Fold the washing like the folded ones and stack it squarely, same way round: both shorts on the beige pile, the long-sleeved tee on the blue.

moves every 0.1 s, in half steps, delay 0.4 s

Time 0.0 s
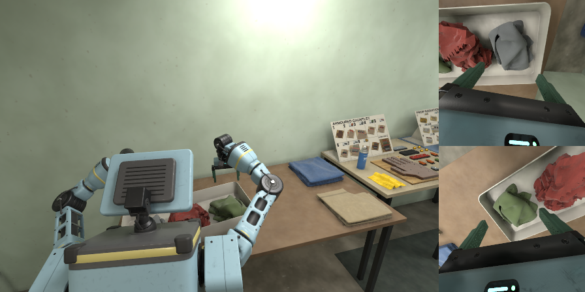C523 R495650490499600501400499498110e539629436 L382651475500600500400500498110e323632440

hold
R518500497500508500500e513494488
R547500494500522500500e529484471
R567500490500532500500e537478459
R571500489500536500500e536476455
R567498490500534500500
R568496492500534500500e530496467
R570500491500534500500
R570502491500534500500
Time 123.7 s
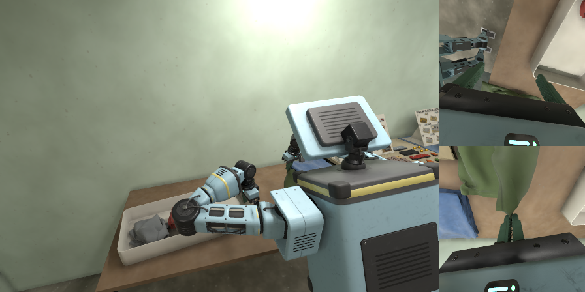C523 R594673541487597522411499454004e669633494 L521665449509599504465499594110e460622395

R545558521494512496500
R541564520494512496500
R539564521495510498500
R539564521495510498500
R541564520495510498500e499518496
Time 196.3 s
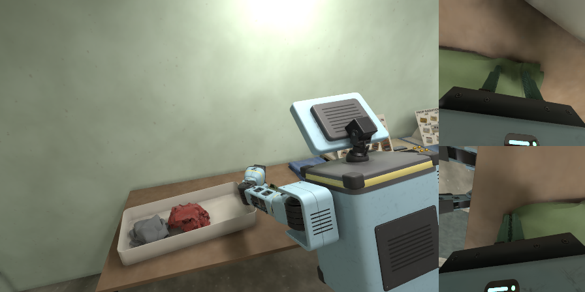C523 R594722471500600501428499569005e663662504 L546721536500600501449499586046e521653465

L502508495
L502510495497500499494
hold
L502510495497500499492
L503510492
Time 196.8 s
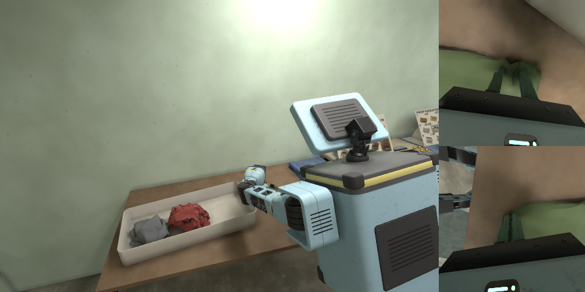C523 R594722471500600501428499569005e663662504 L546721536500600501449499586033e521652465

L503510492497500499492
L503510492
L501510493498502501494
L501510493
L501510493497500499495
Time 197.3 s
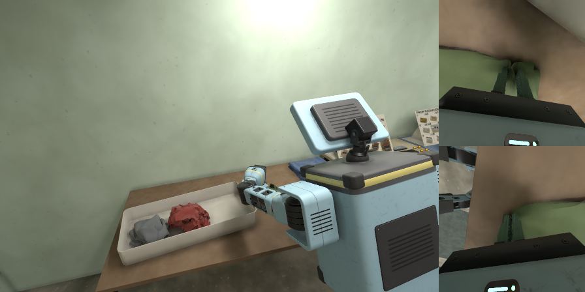C523 R594722471500600501428499569005e663662504 L547721536500600501449499586014e520652464

L501510493497500499495
L501510493
hold
hold
hold
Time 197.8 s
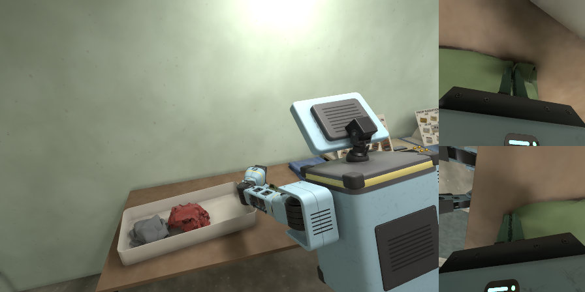C523 R594722471500600501428499569005e663662504 L547721535500600501449499586006e520652464

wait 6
R509468501 L507474497
R518430501 L515438500
R520412503e509454522 L519414505
R522414500 L523412504
R521416498 L520414503
R522416500 L520412503e500454511
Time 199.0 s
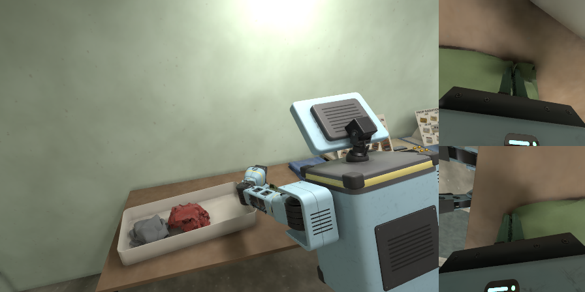C523 R595718471500600501428499569005e665659505 L548717534500600500449500586006e518650464

R522416502 L521414504
R526416505499498498500 L519414505500498500500
R527422513502492499500e517438515 L511422500504492500500
R529428523504486499500e526418517 L502428495511486500500
R528430527504484499500e534414514 L497432493514482498500
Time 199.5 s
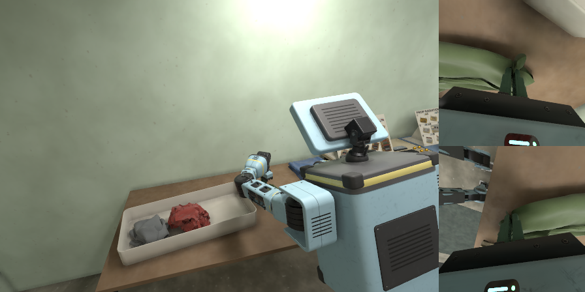C523 R600694471499600501428499570005e667647510 L554693535500600500449500586006e518639467

R528432527504482499500e538414508 L498434490513482499500
R531432529504482499500e542418503 L499430492513482499500
R532432530504482500500e546420497 L500432494513482499500
R531432529504482500500 L497432493513482501500
R530432527504482499500e542448492 L496432491513482501500
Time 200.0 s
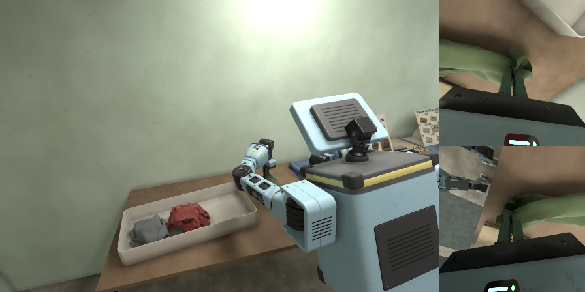C523 R608674476500600504421497562005e675627514 L556673534500600508440493580006e514631466

R532430526504482499500e546438486 L497428493514482498500
R532430526504482499500 L497430493513484499500e490464491
R531428529504482499500 L496432491513482499500
R530430531506482498500e542454481 L495430493513482499500
R522450539507478497500e537456481 L496450489509478496500
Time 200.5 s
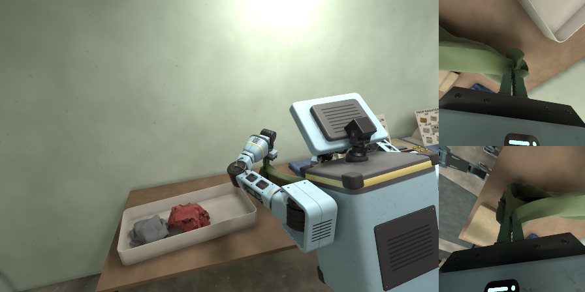C523 R616656484499600507412495547005e688609512 L555655532497598520428484567005e510623464

R515466548511476496500 L497464482507476495500e486472486
R512474551513474495500e521478487 L495470478508474493500e481466480
R510476552513472495500e522474485 L495472478505474491500
R511474554513472495500 L497470477504474490500
R513478553513472495500 L497476477504474490500e487478484
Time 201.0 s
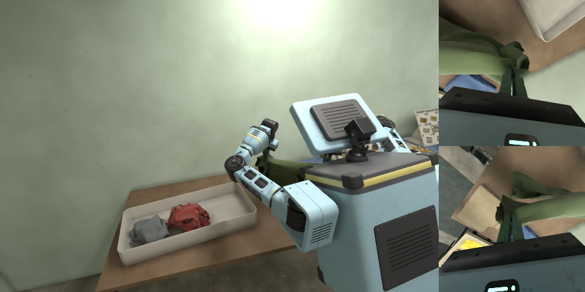C523 R623639493498599512405494530005e697599507 L554639529495595530417479551005e507615461

R510472552513474495500e519486488 L498472479505474491500e485464478
R508472551513474495500e517476484 L499472477505474491500
R509474550513472495500 L498478475505474491500
R512466551514472497500 L497468475507474491500
R512474551513474495500 L497474477505474491500e491476482
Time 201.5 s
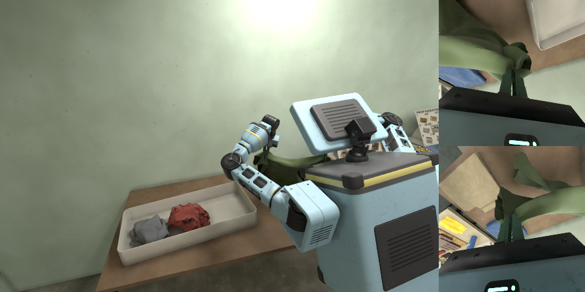C523 R627632507498597523400497504005e702595504 L553631523495594534405485528005e503608457

R512474551513474495500 L495472478505474491500e491464478
R512472551513472495500 L497470475505474491500
R510478548511474496500 L497478477503476492500
R506482530507484497500 L497482488502484495490
R503492512
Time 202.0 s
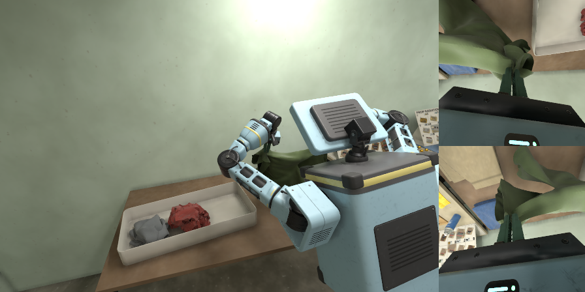C523 R629625520495594534402502480005e706593502 L553624517494593537400492504005e500602452

hold
L499500498
hold
hold
hold
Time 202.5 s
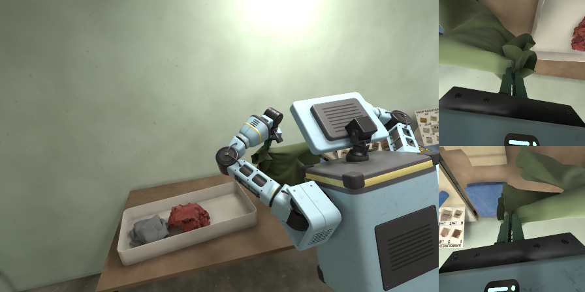C523 R631621529492592538406507466005e708594501 L552620514493592538401497490005e500600450

hold
hold
hold
hold
hold
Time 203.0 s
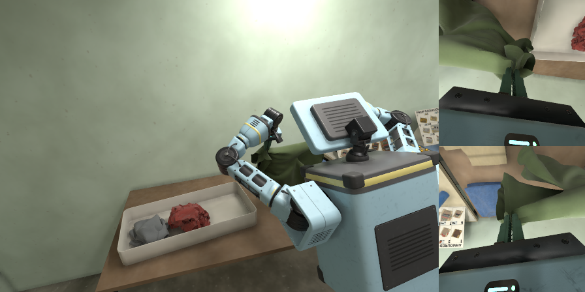C523 R631621528492592538406507466005e708594501 L552620513493592538401497490005e500600450

hold
hold
hold
hold
hold
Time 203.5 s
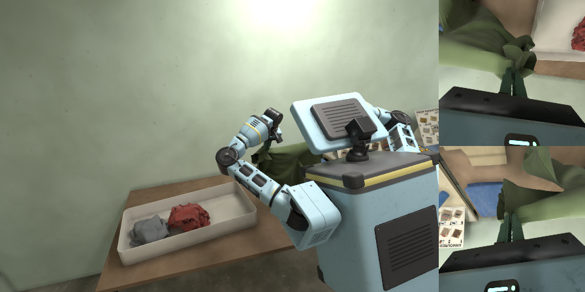C523 R631621528492592538406507466005e708594501 L552620513493592538401497490005e500600450

hold
hold
hold
hold
hold
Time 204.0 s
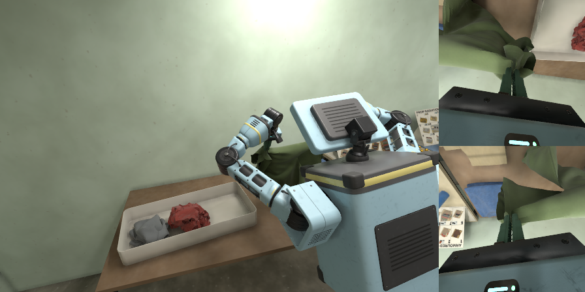C523 R631621528492592538406507466005e708594501 L552620513493592538401497490005e500600450

hold
hold
hold
hold
hold
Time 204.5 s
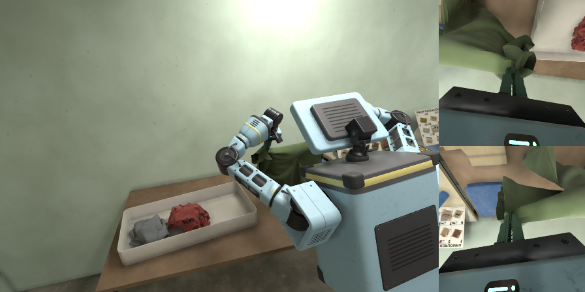C523 R631621528492592538406507466005e708594501 L552620513493592538401497490005e500600450

hold
hold
hold
hold
hold
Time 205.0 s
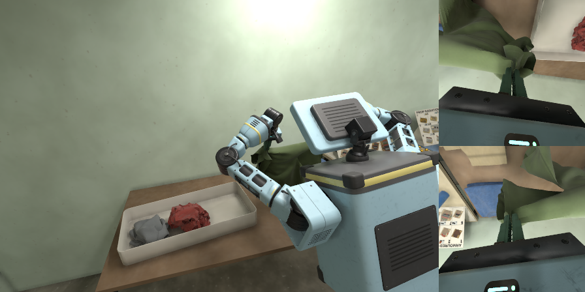C523 R631621528492592538406507466005e708594501 L552620513493592538401497490005e500600450

hold
hold
hold
hold
hold
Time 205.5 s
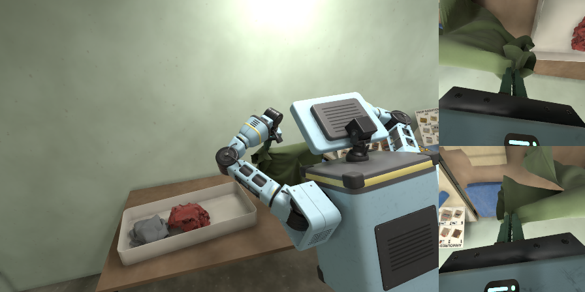C523 R631621528492592538406507466005e708594501 L552620513493592538401497490005e500600450

hold
hold
hold
hold
hold
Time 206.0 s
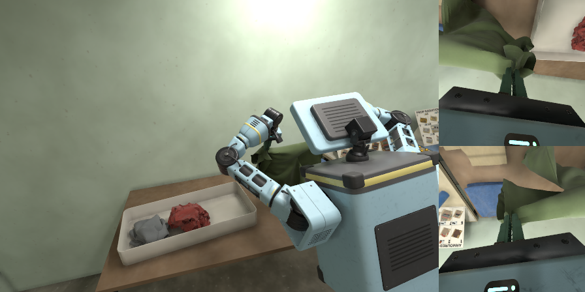C523 R631621528492592538406507466005e708594501 L552620513493592538401497490005e500600450

hold
hold
R505502513504488494500 L523500487497492499500e507484501
R509502529507478491500 L545504473495484493500e519466503
R512502536506474489500 L555504465493480492500
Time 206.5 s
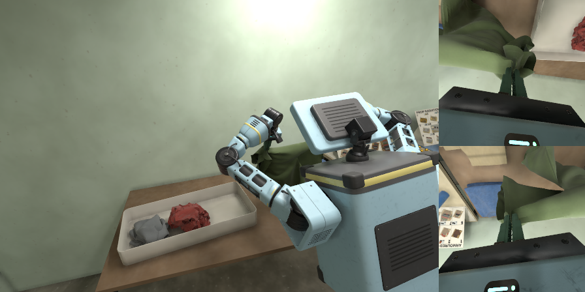C523 R631621528492592538406507466005e708594501 L552620513493592538401497490005e500600450

R513500538506472489500 L552500464493480492500
R511508539507472486500 L550506465493480492500e523480510
R509504537508472488500e506510500 L549502465493480492500e523462499
R510502535508474488500 L550502465491480493500
R510498535508474488500 L553498466493480492500
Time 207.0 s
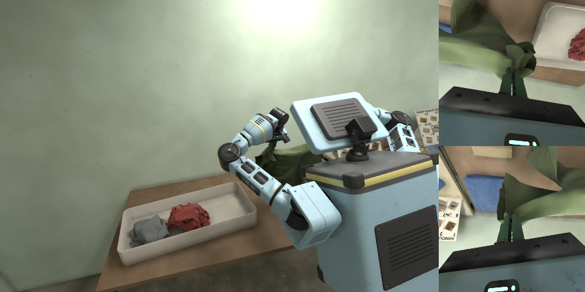C523 R633621534492591541413514452004e709596501 L561620508493594533402500479005e504595452

R510506537508474488500 L551504466493480492500
R511506539508474488500 L551502466493480492500
R510504537506472489500 L551502466493480492500e530482511
R507506534506472487500 L552506468493480492500
R496512523506474487500 L551516471491482493500
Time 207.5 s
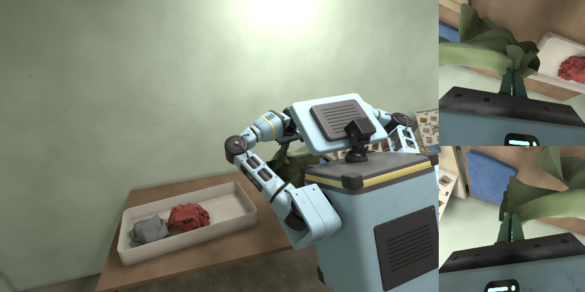C523 R636622544492589544430527433004e711598502 L575622498494597525408504461005e511589454

R485522510503474486500 L550528474490484496500
R481524506501474487500 L550530475490484496500
R481524507499474487500 L552530475490484496500
R483524507499474487500 L553530472490484496500
R481524506501474487500 L553528470490484496500
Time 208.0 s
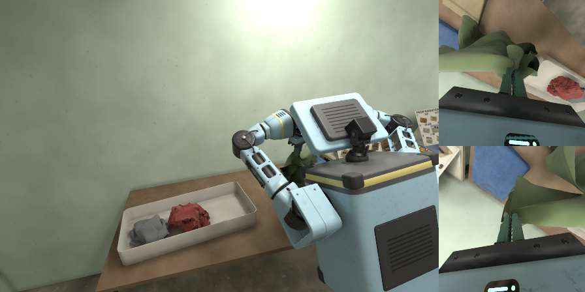C523 R637625552491588547452537420004e710600503 L589624490496598517417506444005e520586458

R480524504501474487500 L551528471490486496500
R481524506501474487500 L551528471490486496500
R481526506501474487500 L551530471490484497500e540500514
R481528506499476487500 L550532474490486497500
R487540501497486493500e490510506 L529546480495492498500
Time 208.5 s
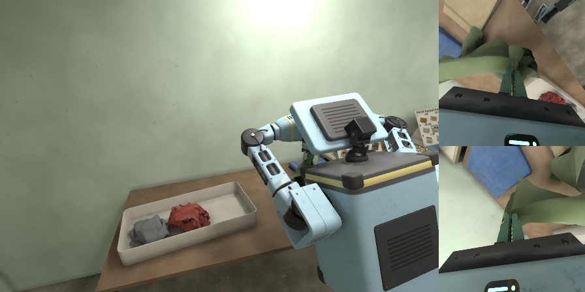C523 R632632554491589544478541412004e706602505 L603632483498600507426503432005e530587464

R492556497494496496500 L506562487497496499500
R494566491492500497500 L494572490
R492566490491500499500 L494576490
R494564490491500499500 L494576490
R491564489491498499500e493522505 L491572489
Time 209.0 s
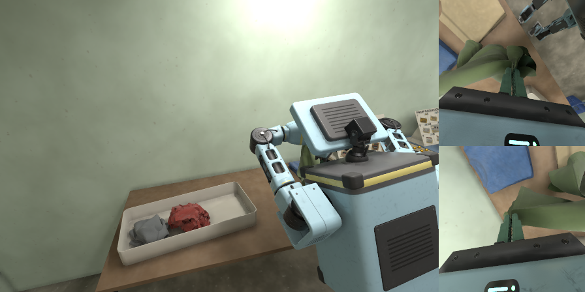C523 R627641555492591541499541409004e703606507 L613643477499600500434500425005e537590468

R477560490 L477562490500498500500
R460554492497500499500 L461550490499496498500
R453556491 L454550488499494498500
R451548492499498498500 L456546487500494500500
R453550491 L458548487501494502500
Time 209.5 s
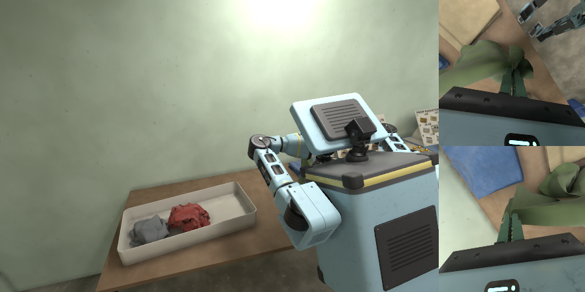C523 R625658552493594533500533406004e701612509 L611663474499600500434499424005e534599470

R453552491498498501500 L458548487501494502500
R453550491498498501500e454518510 L456548487500494500500e458538491
R452550489497498499500 L454548488498494501500
R452550489497498499500 L454548486498494501500
R453546491 L456546487500494500500
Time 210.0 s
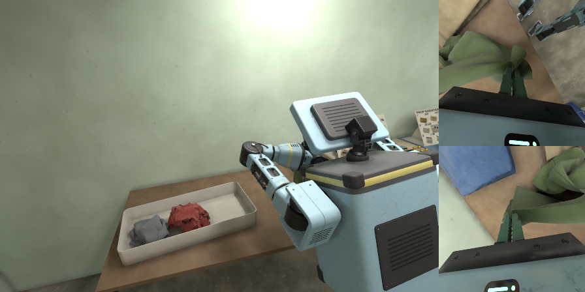C523 R613673550494595532501532405004e689619512 L600676471500600500439500421005e523606468

R455550490498498501500 L458550487500494500500
R452550489 L456548487500494500500
R447550487499498498500 L452544487500492500500
R442550485 L446540485500492500500
R439548483e437522489 L444540484500490500500e456516466
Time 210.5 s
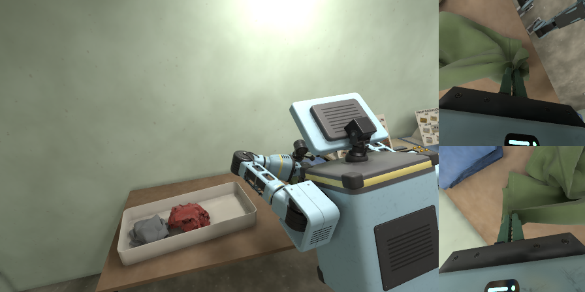C523 R600686547494595529502530404004e677626514 L588689468500600500443500418005e512615465

R439546483500498500500 L444540484498490501500
R438542484 L445540486499490503500
R439548482500498500500 L444540484501490502500
R438546486 L444538484500490500500
R439548488502498499500 L444540484500490500500
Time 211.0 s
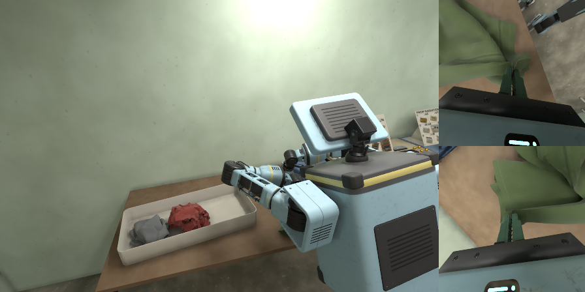C523 R585699543495596528503529404004e660633512 L574701464501600500450500414005e500621456

R440548485 L442540485500490500500
R444544484501498502500 L446536483500492500500
R465526488501498502500 L465524488500494500500
R488508496
hold
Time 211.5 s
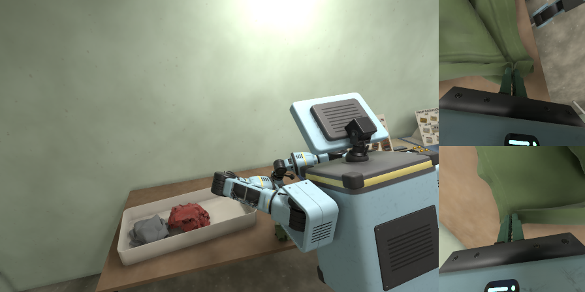C523 R569712539495596528505529404004e642642504 L559712460500600500457500410005e489628443

hold
hold
hold
R498498501500500500515 L497500499500500500514
R498498501500500500516 L496498500501500502516
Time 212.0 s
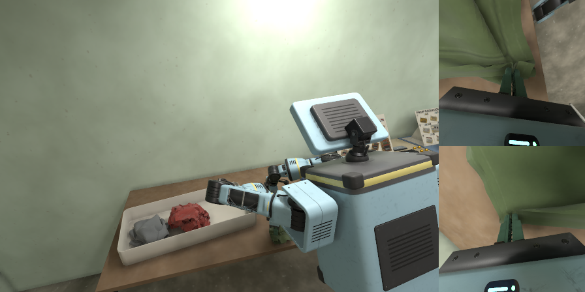C523 R563717538494596529505529404004e637644501 L553716459500600500460500408005e486629438

R496496500 L494496500
R496496500500500500511 L494496502500500500510
R496496500
R497492499500500500504 L496492501500500500504
R500470496e506476509 L496468500
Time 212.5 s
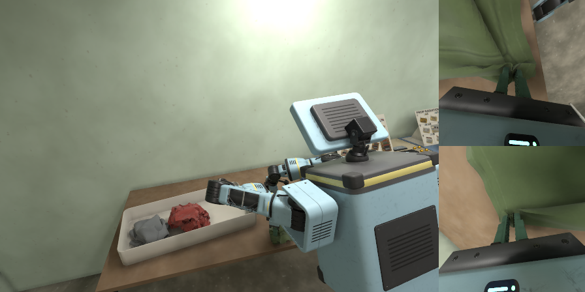C523 R562717538494596529505529404020e637644501 L553716458500600500460500408021e485629438

R506444493500500500505 L495442498500500500506
R507432491 L497432497
R511436489499500498507 L497436497498502501506
R531448492497498497500 L499448503498516501500
R553462494493498499506 L503460507500530500506
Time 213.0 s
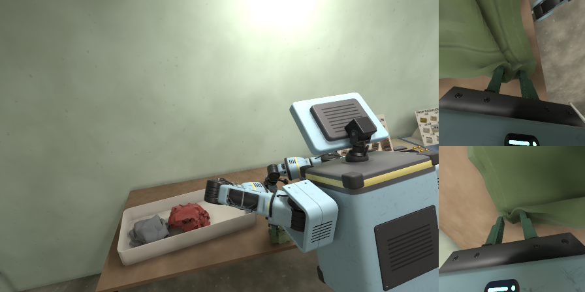C523 R561712537494596529505529404040e638640502 L551710459500600500460500408040e484625435

R567470495493498499500e568476531 L507466508500536500500
R567470495493496499507 L506466509500538500507
R564468494492496497500 L505466507500538500500
R563468492490498497506 L503466507500536500506
R565468491490498497500 L505466507498536501500e506472504
